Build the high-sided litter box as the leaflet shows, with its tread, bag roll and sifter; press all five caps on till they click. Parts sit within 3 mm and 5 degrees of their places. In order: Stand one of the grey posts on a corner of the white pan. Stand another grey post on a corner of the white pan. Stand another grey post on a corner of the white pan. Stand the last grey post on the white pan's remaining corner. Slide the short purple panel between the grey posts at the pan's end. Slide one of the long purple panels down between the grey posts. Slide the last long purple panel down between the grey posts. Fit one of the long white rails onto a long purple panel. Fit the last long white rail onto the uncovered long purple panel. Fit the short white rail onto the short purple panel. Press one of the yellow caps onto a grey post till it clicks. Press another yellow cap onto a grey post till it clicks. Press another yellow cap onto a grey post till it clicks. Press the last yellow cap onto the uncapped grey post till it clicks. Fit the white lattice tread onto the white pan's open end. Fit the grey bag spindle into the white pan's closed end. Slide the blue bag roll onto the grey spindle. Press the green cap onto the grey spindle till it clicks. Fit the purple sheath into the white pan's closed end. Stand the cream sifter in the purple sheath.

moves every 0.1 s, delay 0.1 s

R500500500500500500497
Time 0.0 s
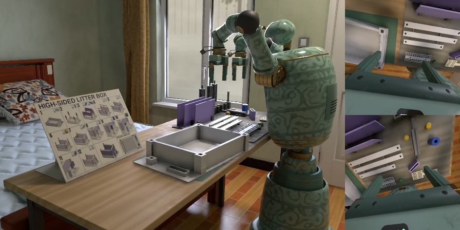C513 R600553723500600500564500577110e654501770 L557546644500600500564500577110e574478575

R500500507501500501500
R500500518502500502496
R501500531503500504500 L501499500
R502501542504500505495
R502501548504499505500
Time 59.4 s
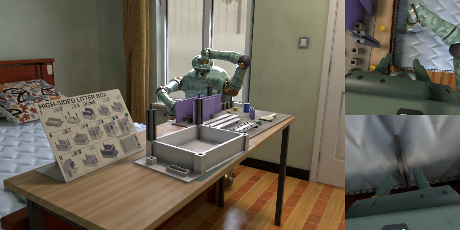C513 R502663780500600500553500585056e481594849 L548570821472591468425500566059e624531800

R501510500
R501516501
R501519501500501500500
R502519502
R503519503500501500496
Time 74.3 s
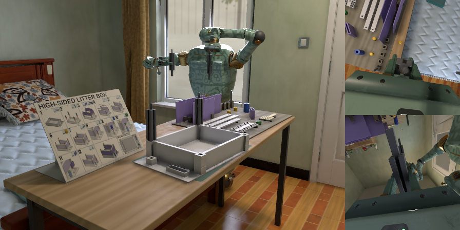C513 R503539850584501446554500584029e450547952 L565531806474588461416500555030e649491813

L501496501
hold
hold
hold
B500502500
B500505500
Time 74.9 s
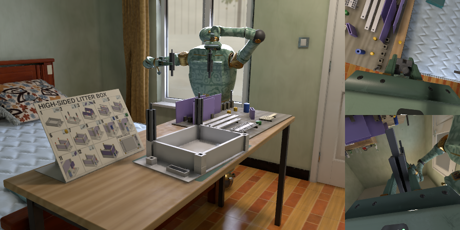C513 R503539850584501446554500584029e450547952 L565530807474588461416500555030e649490814

B500510500
B500514499
B501518499
B501522499
B500526499
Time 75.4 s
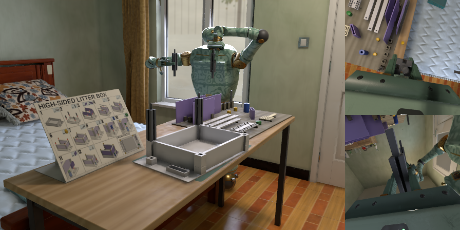C513 R509539847584501446554500584029e455547949 L571530803474588461416500555030e654490811

B500529499
B501534499
B501537499
B501541499
B501544498
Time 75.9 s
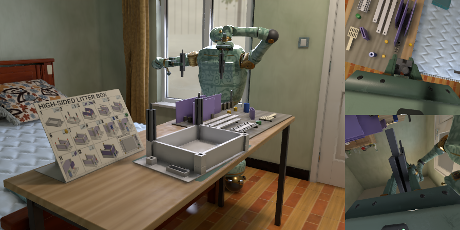C513 R524539837584501446554500584029e470547940 L585530793474588461416500555030e668490801

B501547498
R501499500 B501549498
B501553498
B501555498
B502558498
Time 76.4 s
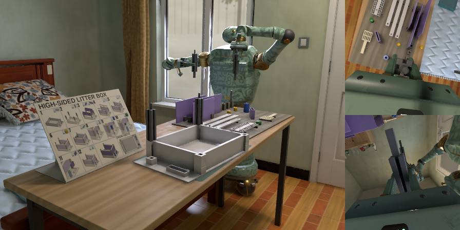C513 R546539822583501445555500583029e492547926 L607530778474588461417500556030e690490786

B502560498
B501562498
B501564498
B502565498
B502566497
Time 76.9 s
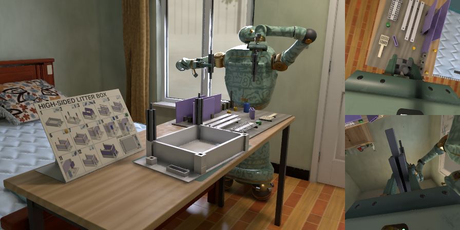C513 R574539804583501444556500583029e520547909 L635530759473588461417500556030e717490767

B502569497
B501569498
B501568498
B502569497
B502569497
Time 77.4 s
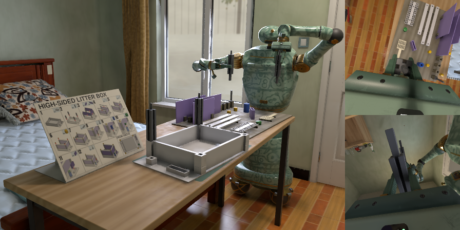C513 R604539783582501443557500582029e552547889 L665530738473588461418500557030e747490745

B502570498
B501569498
B501569497
B502567498
B502566498
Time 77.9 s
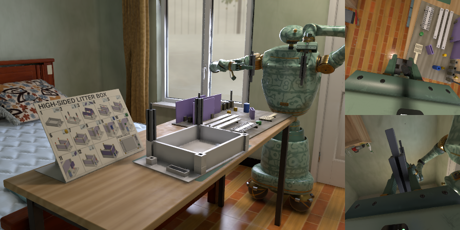C513 R635539762582501443557500582029e583547868 L695530716472588462419500558030e777490722

B501566497
B501564498
B502561498
B502559498
B501557498
